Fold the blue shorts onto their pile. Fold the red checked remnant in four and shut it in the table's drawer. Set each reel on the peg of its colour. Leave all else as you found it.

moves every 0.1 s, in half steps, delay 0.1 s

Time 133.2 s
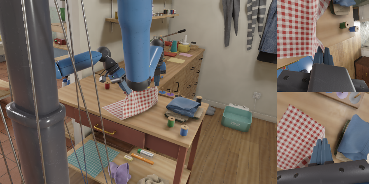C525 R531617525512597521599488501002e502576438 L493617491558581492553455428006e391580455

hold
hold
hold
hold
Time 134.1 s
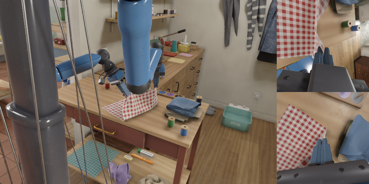C525 R530619527511597521599488501002e502579439 L491620491558581490552454428006e390584455

R479508529497496501500 L466508513489502500500
R479510531497496501500 L464510513489502500500
R477510530497496501500 L462510512489502500500
R476510532497496501500 L463510514487504502500
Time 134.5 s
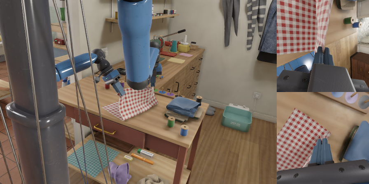C525 R526621533510598519599489504002e502577445 L484621494558580483551448432006e390584452

R474518531 L462516518485504501500
R474524531500496500500 L462524523485504501500
R473532533501494498500 L462534525484504503500
R472540532501494498500 L463540527483504505500
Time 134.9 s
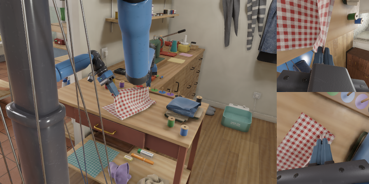C525 R520625540509598517599490507002e501574451 L476625498557577473550441436006e392584452

R473542529500494500500 L465542526484504503500
R479540524500496500500 L470540523486504504500
R484538522500496500500 L476538519488504504500
R488538517 L480538514490504505500
